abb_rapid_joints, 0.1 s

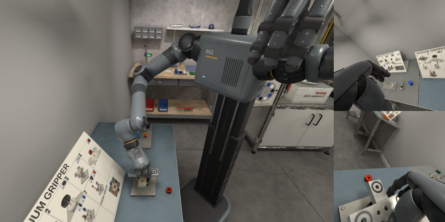R joints 37 46 -64 96 81 -46 -43, 486 -70 91, -2 0 -100, 8 100 0, 33, tips 16 9 124, 26 73 125, 6 45 63, -14 43 56. L joints 62 101 -17 111 -80 93 -146, 435 257 659, 0 0 -100, -100 0 0, 96, tips 17 13 122, 29 -106 123, 6 -107 125, -18 -107 121. Torso joints 891. Base. Camera 743 333 700, -59 -62 -51, -74 67 4
T_ROB_R: MoveAbsJ [36.7,45.8,-64.0,96.1,80.5,-45.6,-43.3], vmax, fine, tool0;
T_ROB_R: g_MoveTo 33.2;
T_ROB_R: Set_thumb [16.0,9.0,123.7];
T_ROB_R: Set_index [25.9,72.6,124.9];
T_ROB_R: Set_middle [5.6,44.8,63.4];
T_ROB_R: Set_ring [-13.5,42.5,56.3];
T_ROB_L: MoveAbsJ [62.2,101.4,-16.9,110.6,-79.9,93.1,-145.8], vmax, fine, tool0;
T_ROB_L: g_MoveTo 96.0;
T_ROB_L: Set_thumb [16.9,12.7,122.0];
T_ROB_L: Set_index [29.1,-106.0,123.5];
T_ROB_L: Set_middle [5.6,-106.9,124.6];
T_ROB_L: Set_ring [-18.0,-107.0,121.0];
Set_torso [890.6];
Set_base [0.0,0.0,0.0];

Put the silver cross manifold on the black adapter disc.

T_ROB_R: MoveAbsJ [36.5,45.4,-64.2,95.5,80.4,-45.3,-43.7], vmax, fine, tool0;
T_ROB_R: g_MoveTo 17.8;
T_ROB_R: Set_thumb [19.1,28.3,121.8];
T_ROB_R: Set_index [24.9,52.9,119.8];
T_ROB_R: Set_middle [5.6,44.9,63.4];
T_ROB_R: Set_ring [-13.3,41.7,56.8];
T_ROB_L: MoveAbsJ [62.1,101.4,-16.9,110.6,-79.8,93.1,-145.7], vmax, fine, tool0;
Set_base [-0.1,0.0,0.0];
